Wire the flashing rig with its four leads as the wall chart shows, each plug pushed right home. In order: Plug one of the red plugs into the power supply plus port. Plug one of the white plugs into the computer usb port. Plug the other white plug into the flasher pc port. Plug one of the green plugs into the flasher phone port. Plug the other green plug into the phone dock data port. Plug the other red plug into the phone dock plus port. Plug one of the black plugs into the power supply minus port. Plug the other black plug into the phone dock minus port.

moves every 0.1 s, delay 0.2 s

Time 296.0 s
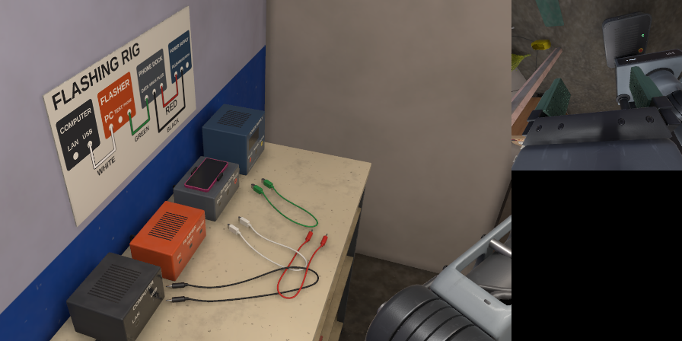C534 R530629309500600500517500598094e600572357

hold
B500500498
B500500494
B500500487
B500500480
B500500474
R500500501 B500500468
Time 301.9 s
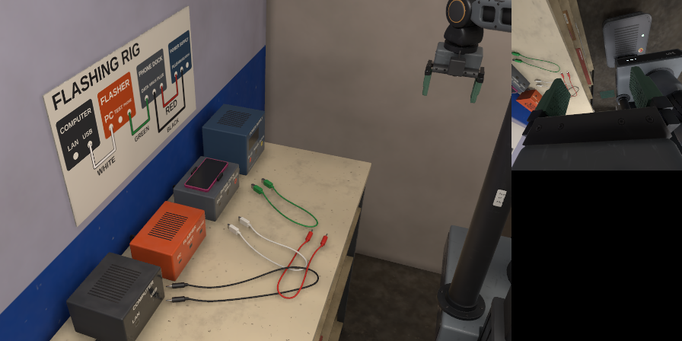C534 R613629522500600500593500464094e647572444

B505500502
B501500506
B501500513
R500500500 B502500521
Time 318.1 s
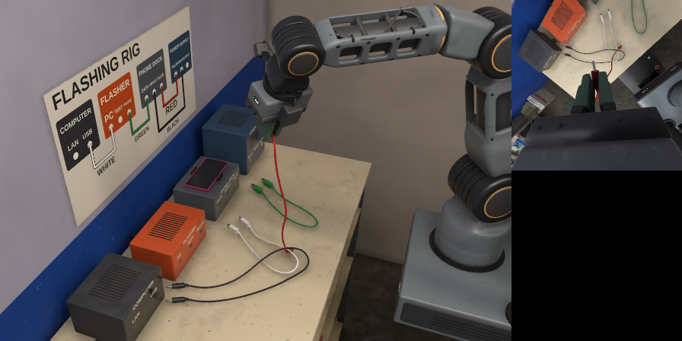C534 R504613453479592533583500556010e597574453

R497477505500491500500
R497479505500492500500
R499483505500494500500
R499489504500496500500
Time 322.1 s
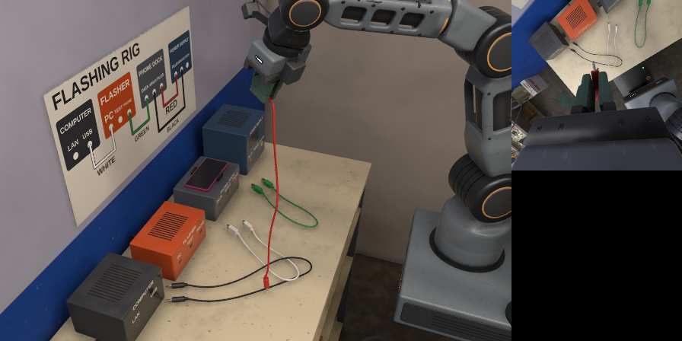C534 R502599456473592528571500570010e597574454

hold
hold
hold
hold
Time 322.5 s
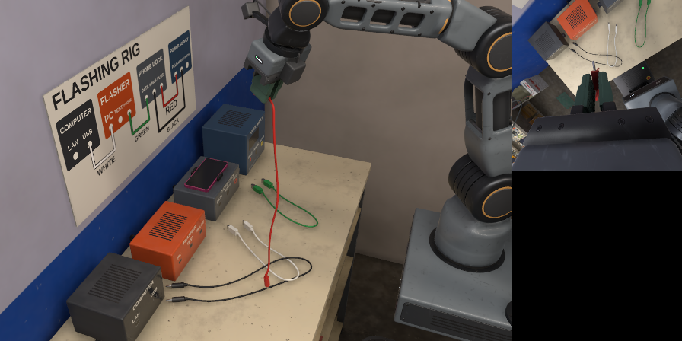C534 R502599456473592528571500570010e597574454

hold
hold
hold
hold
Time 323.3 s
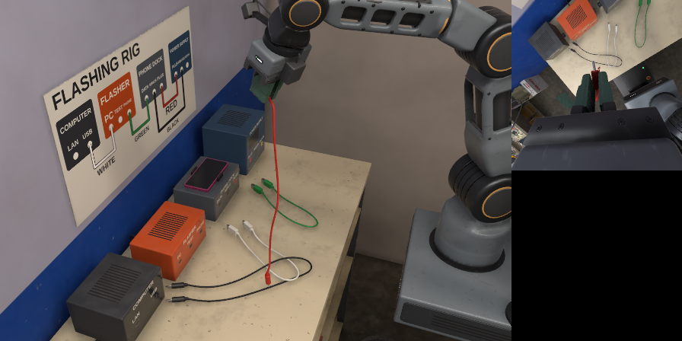C534 R502599456473592528571500570010e597574454

hold
hold
hold
hold
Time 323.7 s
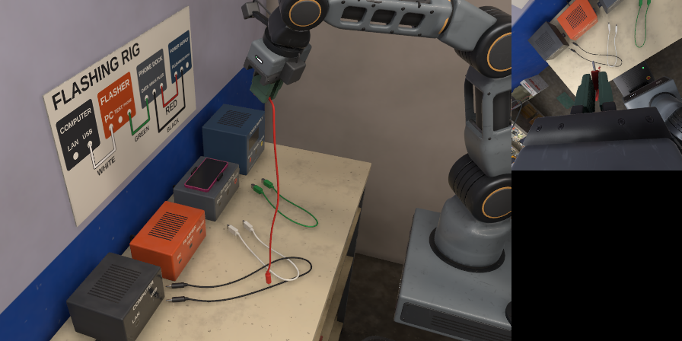C534 R502599456473592528571500570010e597574454

hold
hold
hold
hold
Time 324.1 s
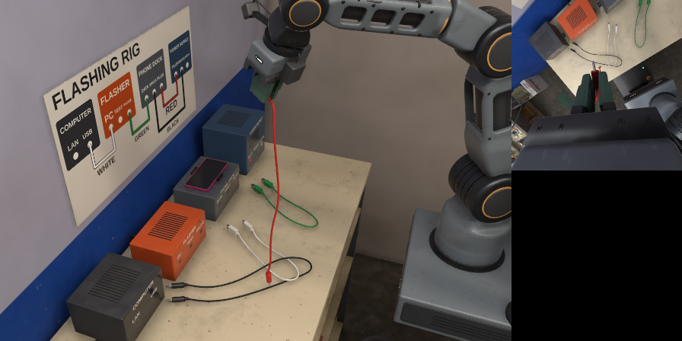C534 R502599456473592528571500570010e597574454

hold
hold
hold
R500499504
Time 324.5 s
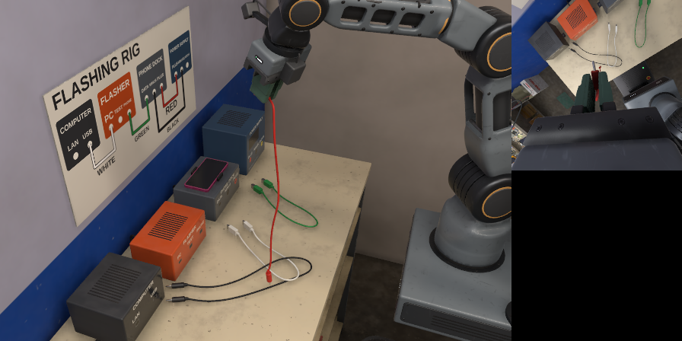C534 R502599456473592528571500570010e597574454

R501497509
R504493517501500501500
R506490523502500502500
R507489529502500502500
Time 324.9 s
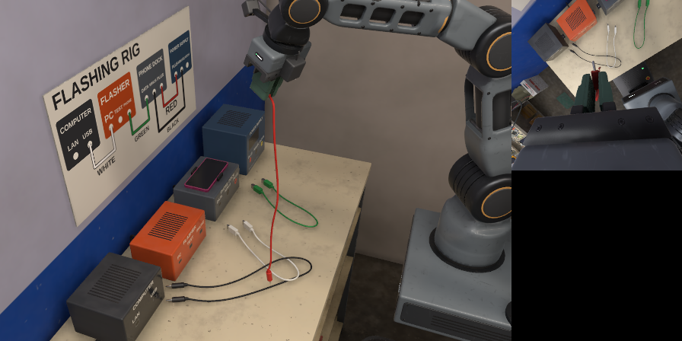C534 R502598459472592528571500570010e598574455

R506488532502500502500
R507489533502500502500
R508490532502500502500
R508492532502500502500
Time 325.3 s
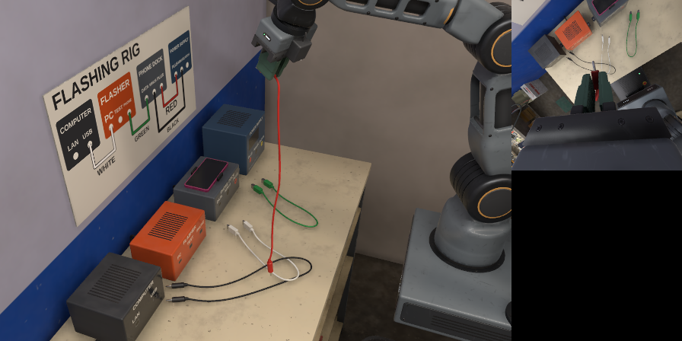C534 R505593472469590531571500570010e602573457

R507494533502500501500
R508497534502500501500
R509498534502500502500
R509499533502500502500
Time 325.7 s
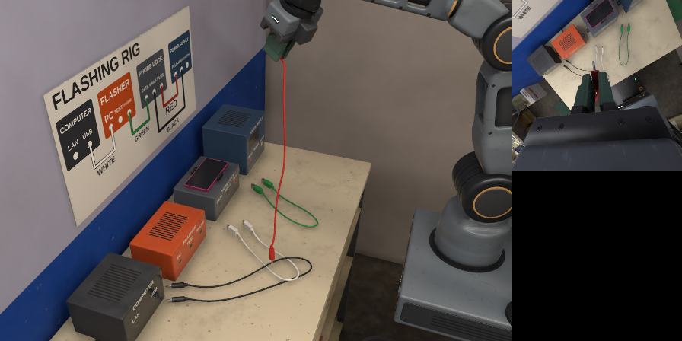C534 R509590486467589533571500570010e605572458

R508500533
R508500533502500501500
R509500533
R510500533501501501500
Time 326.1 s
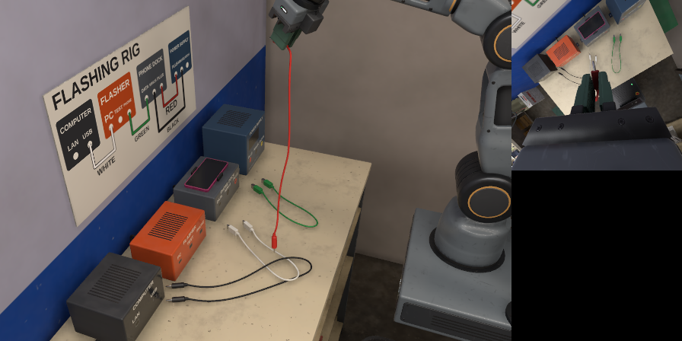C534 R513590502465587535571500571010e607572459

R509500533501501501500
R509500533502500501500
R510500533
R510501533501500501500
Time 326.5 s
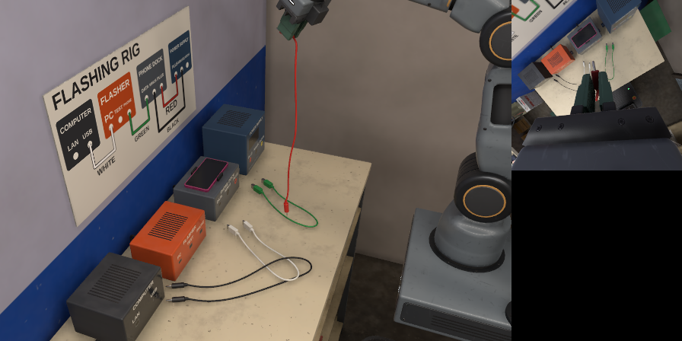C534 R517590516464586536571500571010e607572461

R509501534501500501500
R508501534501500501500
R508501533501500501500
R507501533502501501500
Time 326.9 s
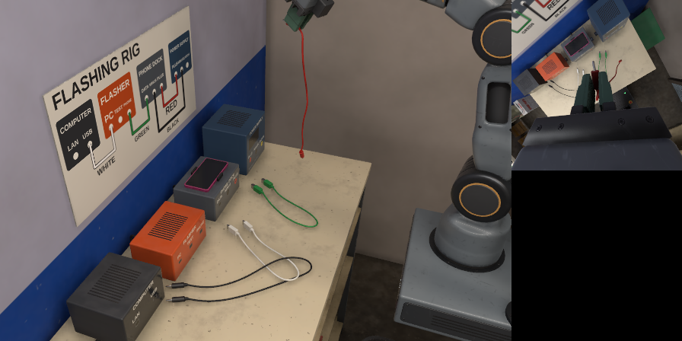C534 R521591531463585537571500571010e606572464

R507501534502501501500
R506501534501500501500
R506502536501500501500
R505503539501500501500
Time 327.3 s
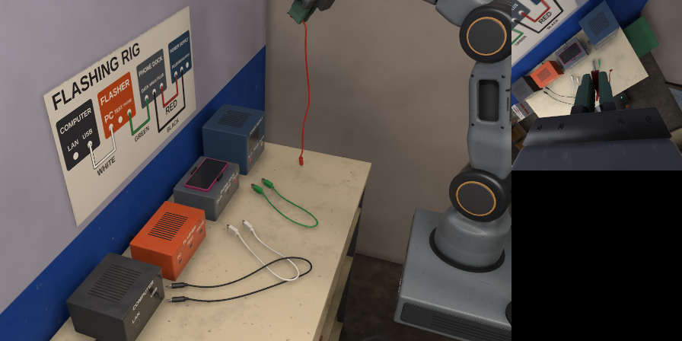C534 R524591545462584539571500571010e602574469

R504505542501500501500
R503507543501500501500
R503509543
R503509539502500501500
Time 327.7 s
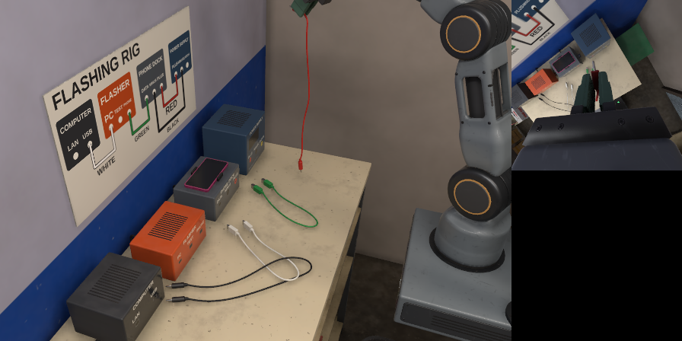C534 R526593560461583539571500571010e597577479

R502510535
R501511526
R501512517
R503514508
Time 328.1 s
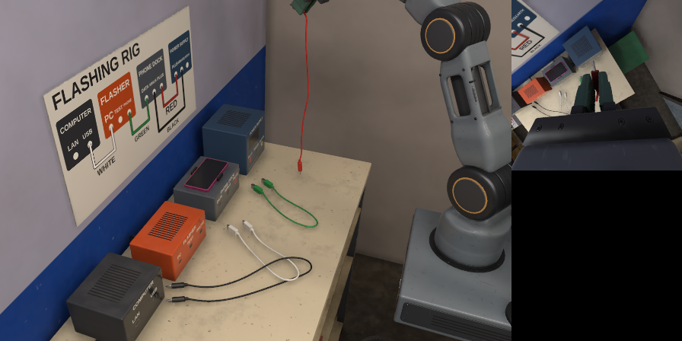C534 R527598576460582540571500571010e593582488

R505515500
R509519496499499500500
R514522494499497499500
R518525494499496498500
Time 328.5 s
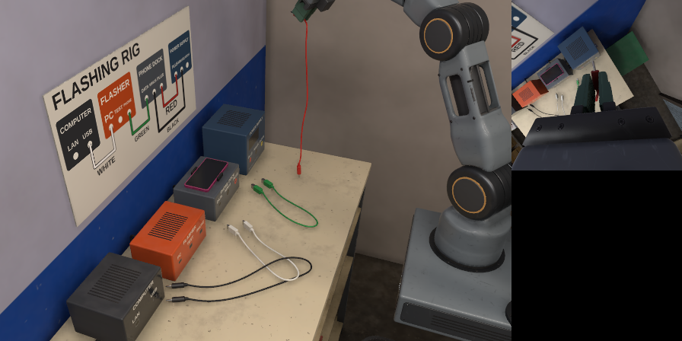C534 R529604576460582540570500571010e595581487

R521527492498496498500
R523530491498496498500
R524532490498495497500
R524534490497495497500
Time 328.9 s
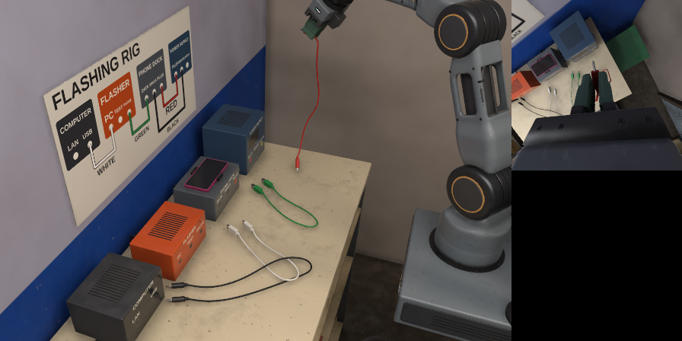C534 R539618573459584535565500576010e601577482

R523535490497495497500
R521536490498495497500
R519535489498494497500
R515534490498494497500
